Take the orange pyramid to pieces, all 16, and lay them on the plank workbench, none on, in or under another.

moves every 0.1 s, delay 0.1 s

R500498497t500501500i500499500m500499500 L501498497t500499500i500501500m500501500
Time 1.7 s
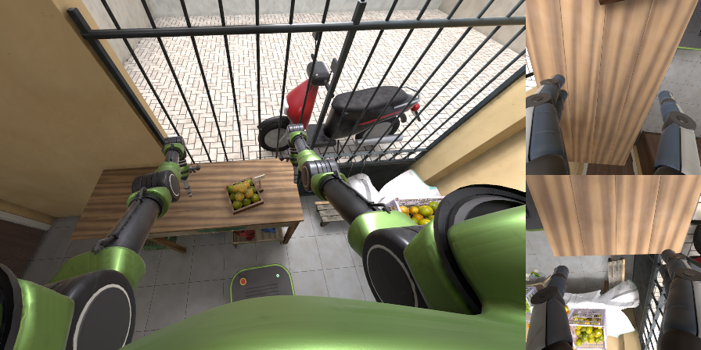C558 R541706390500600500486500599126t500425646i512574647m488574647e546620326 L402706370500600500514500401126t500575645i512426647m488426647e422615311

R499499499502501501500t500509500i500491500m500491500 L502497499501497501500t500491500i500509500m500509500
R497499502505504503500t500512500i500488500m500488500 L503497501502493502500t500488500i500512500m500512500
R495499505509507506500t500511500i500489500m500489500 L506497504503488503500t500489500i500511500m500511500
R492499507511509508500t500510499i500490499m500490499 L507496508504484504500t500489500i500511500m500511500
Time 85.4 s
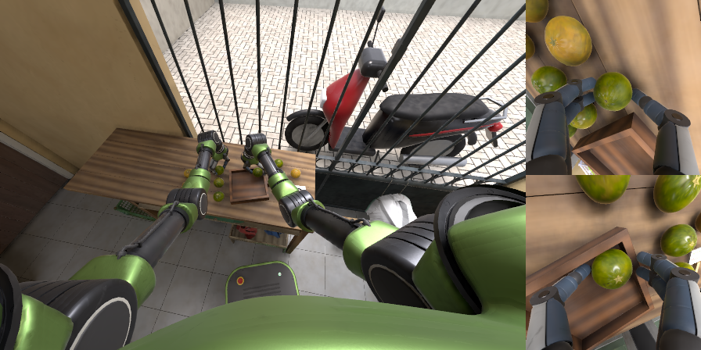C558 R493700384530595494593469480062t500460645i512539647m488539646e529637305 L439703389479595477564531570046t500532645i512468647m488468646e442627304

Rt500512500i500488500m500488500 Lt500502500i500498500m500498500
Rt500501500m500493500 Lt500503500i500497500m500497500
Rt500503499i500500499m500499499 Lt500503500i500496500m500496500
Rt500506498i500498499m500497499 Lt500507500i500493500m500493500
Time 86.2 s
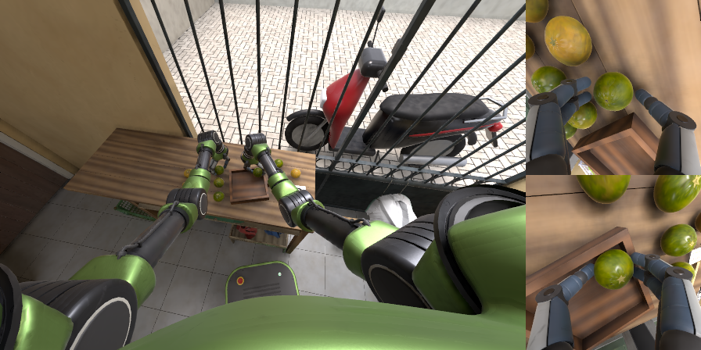C558 R493700384530595494593469480047t500468645i512531646m488532646e529637305 L439703389479595477564531570063t500541645i512460647m488460646e442627304

R501495499 L500493498m500499500
R500487499 L500483499
R502477500 L500468499
R505468500500501500500 L499455497
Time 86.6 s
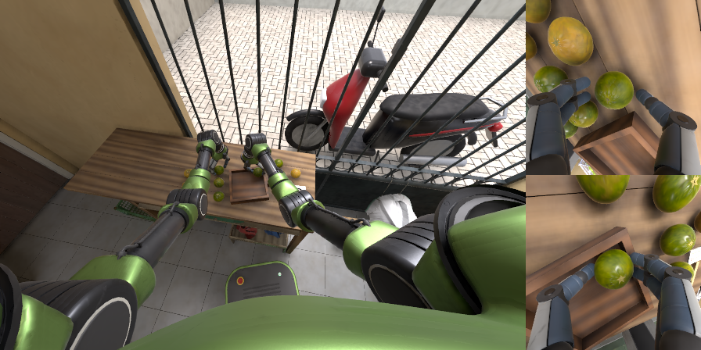C558 R493697384530595494593469480046t500468645i512530646m488532647e529637304 L439699389479595477564531570064t500541645i512460647m488460646e442628303

R515468504500504500500 L498444493501500499500
R528472510500507500500 L497439488503500499500
R541481516499510500500 L496440478506500498500
R549489519499511500500 L495445467509501497500
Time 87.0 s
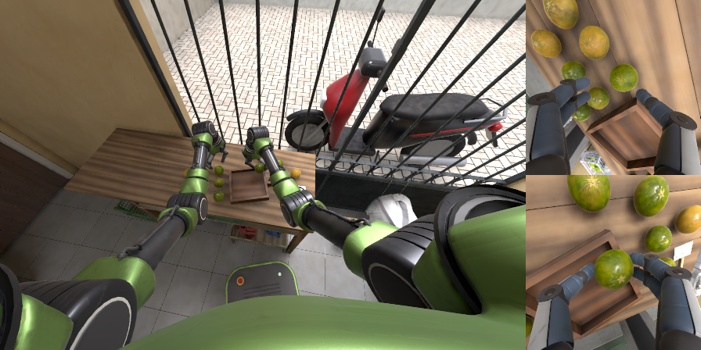C558 R500688387530595492592469474046t500468645i512530646m488532647e532637306 L438681387480596481565528571064t500541645i512460647m488460646e441633299

R553495521500512500500 L493454455511501495500
R553499521500513500500 L490463444514501494500
R553501522500513500500 L488471437516501493500
R553502521500513500500 L487477433517501492500
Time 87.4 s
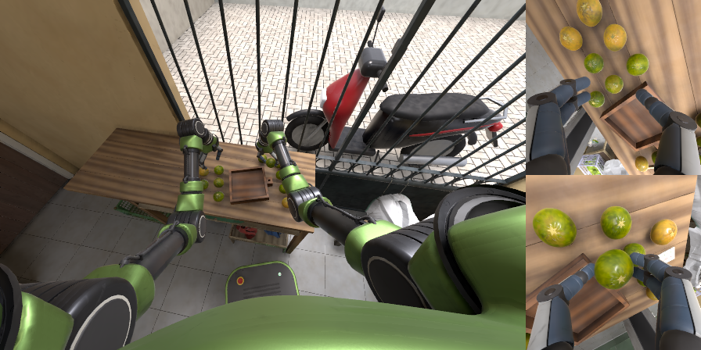C558 R514688393528595488588469464046t500468645i512530646m488532647e538635310 L436669374485599493566515573064t500541645i512460647m488460646e439644282

R552503521500512500500 L487480432517501492500
R550506520501510499500 L488482432516501493500
R545510517501508499500 L489485436514500494500
R537513514 L491489444510500495500
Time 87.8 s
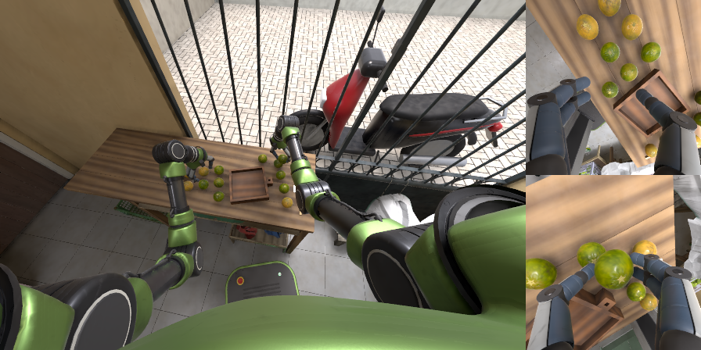C558 R532690401526595484582469452046t500468645i512530646m488532647e544632315 L432662351494599515568493573064t500541645i512460647m488460646e439653258

R529514510500503500500 L492494454507500497500
R521514508 L494498464
R514511505 L496500475
R508507502
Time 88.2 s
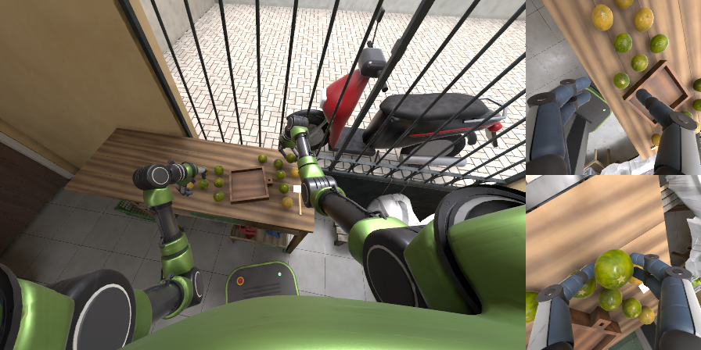C558 R540694404526595483581469450046t500468645i512530646m488532647e547630318 L429660339496598521567487573064t500541645i512460647m488460646e441656245

R503503500501500500500 L499500493
hold
R500499499
hold
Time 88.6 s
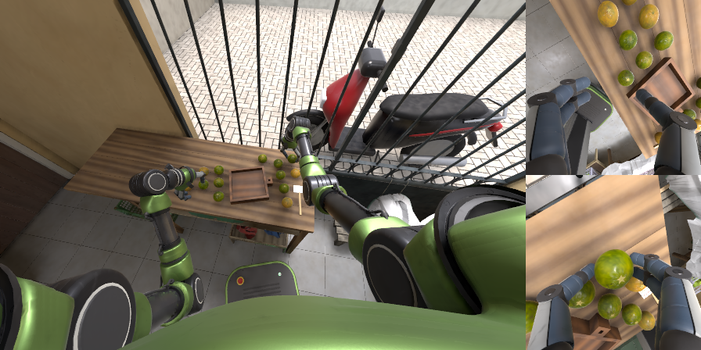C558 R541695404526595484581469449046t500468645i512530646m488532647e548630318 L429660337496598521567487573064t500541645i512460647m488460646e441656244

hold
hold
R501508499
R502517498
R502523498
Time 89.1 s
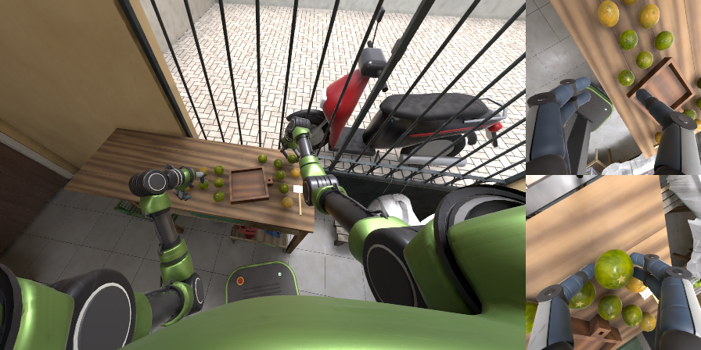C558 R542699404526595484581469449046t500468645i512530646m488532647e548630318 L429660337496598521567487573064t500541645i512460647m488460646e441656244

R502522499
R501514499
R501507499
hold
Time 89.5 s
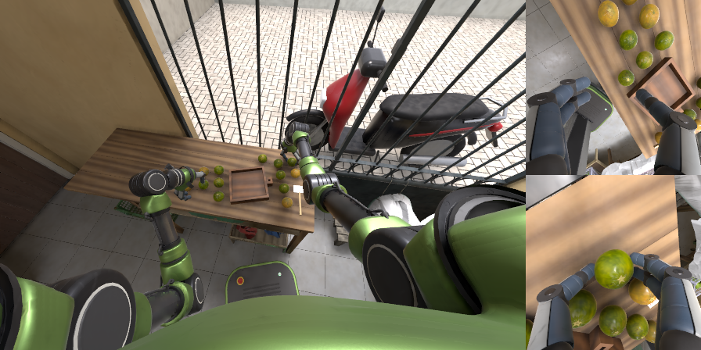C558 R542703404526595484581469449046t500468645i512530646m488532647e548629319 L429660337496598521567487573064t500541645i512460647m488460646e441656244

hold
hold
hold
Rt500504499i500498500m500496499
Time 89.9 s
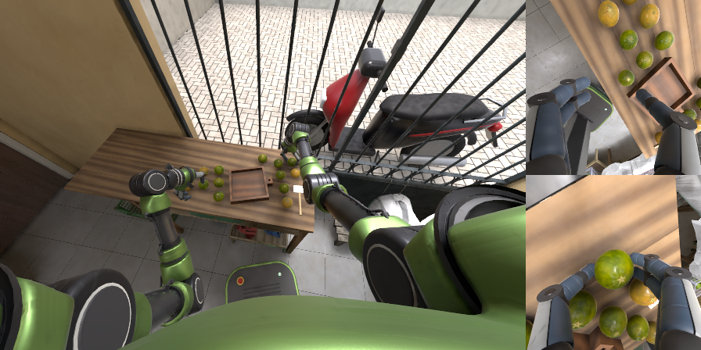C558 R542703404526595484581469449045t500469645i512530646m488532647e548629319 L429660337496598521567487573064t500541645i512460647m488460646e441656244

Rt500499500i500499500m500499500
Rt500498500i500501500m500501500
Rt500497500i500503500m500503500
Rt500497500i500504500m500504500
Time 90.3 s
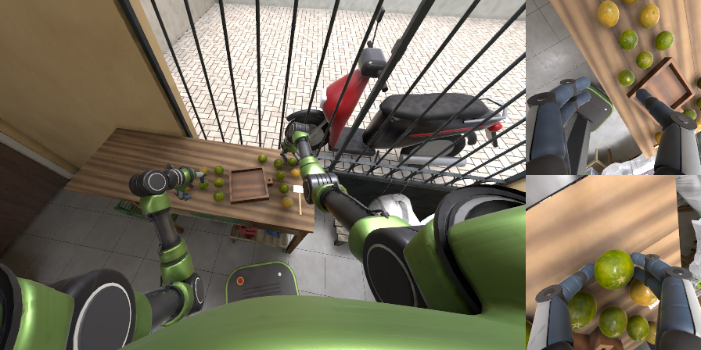C558 R542704404526595484581469449049t500466645i512532646m488534647e548629319 L429660337496598521567487573064t500541645i512460647m488460646e441656244

Rt500492500i500508500m500508500
Rm500506500
Rt500493500
Rt500495500i500503500
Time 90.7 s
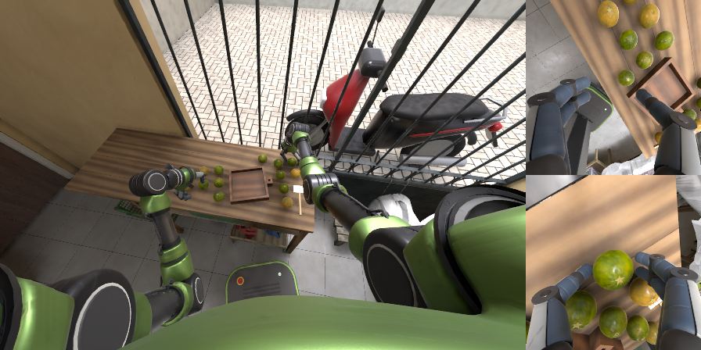C558 R542703404526595484581470449062t500460645i512539646m488540647e548629319 L429660337496598521567487573064t500541645i512460647m488460646e441656244

Rt500495501
R500494499
R501482499
R501468496
R501454491502500502500t500501500
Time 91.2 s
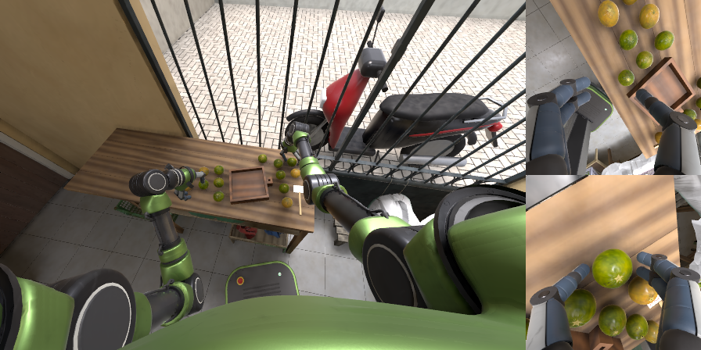C558 R542701404526595484581470449067t500456646i512540646m488540647e548630318 L429660337496598520567487573064t500541645i512460647m488460646e441656244

R502449480505500504500
R505449466508500507500t500502499
R507453452511499509500
R509456444512499510500t500501500
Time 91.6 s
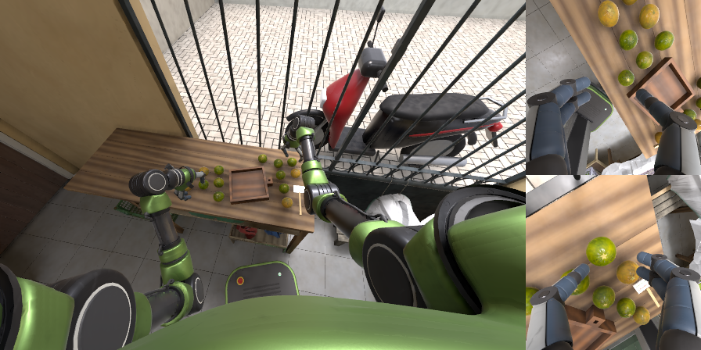C558 R543684396520598492582479448065t500458645i512540646m488541647e550640306 L429660337497598521567487573064t500541645i512460647m488460646e441656244

R509458439513499511500
R510458439513499511500
R510460438513499511500
R510462438513499511500
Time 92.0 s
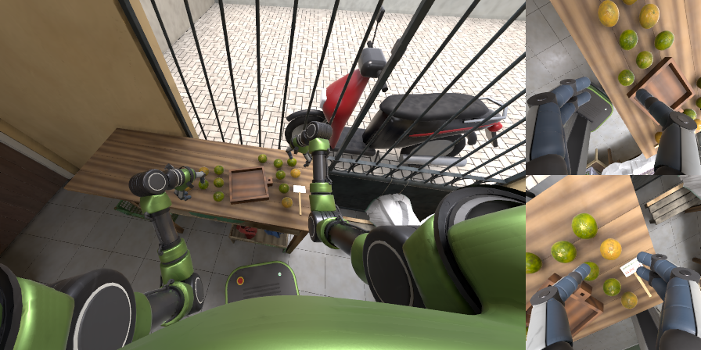C558 R546670378508599508585497447065t500458646i512540646m488541647e554650286 L429660337497598521567487573064t500541645i512460647m488460646e441656245

R509467441512499510500
R508474446509500508500
R506482455506500506500
R505491463
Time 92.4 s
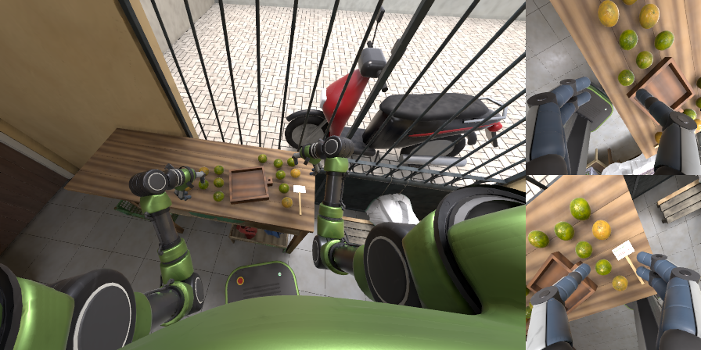C558 R548662363499598519585511448065t500458646i512540646m488541647e554655269 L429660338496598521567487573064t500541645i512460647m488460646e441656245

R504496474
R502499484
R501499493500500500500
hold
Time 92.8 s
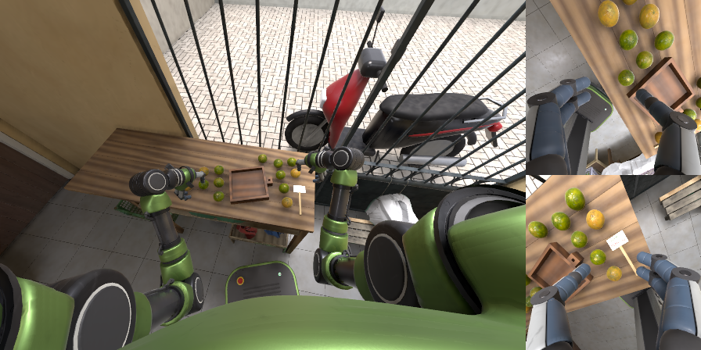C558 R549660355497598520584514448065t500458646i512540646m488541647e554656263 L429660338496598521567487573064t500541645i512460647m488460646e441656245

hold
hold
hold
hold
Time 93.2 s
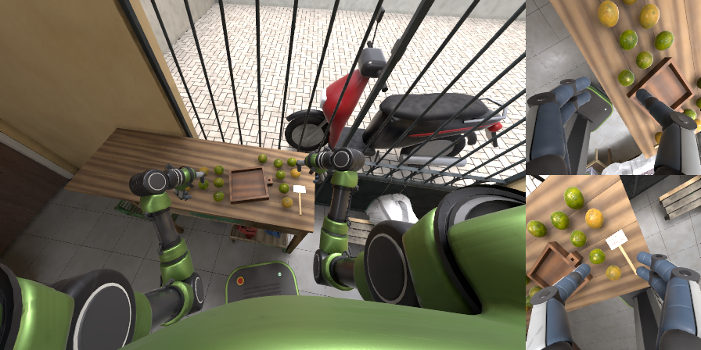C558 R549660354497598520584513448065t500458646i512540646m488541647e554655263 L429660338496598521567487573064t500541645i512460647m488460646e441656245

hold
hold
hold
hold
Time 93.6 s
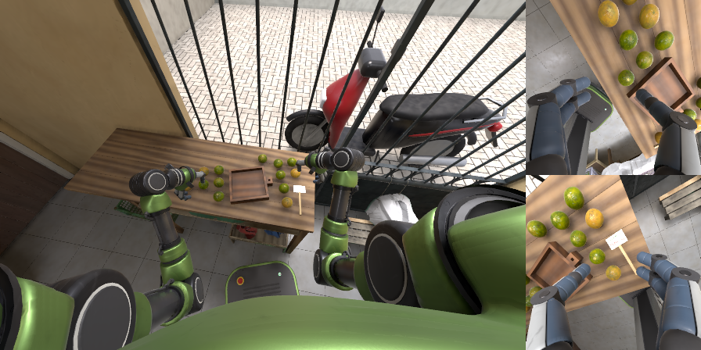C558 R549660355497598520584513448065t500458646i512540646m488541647e554655263 L429660338496598521567487573064t500541645i512460647m488460646e441656245

done
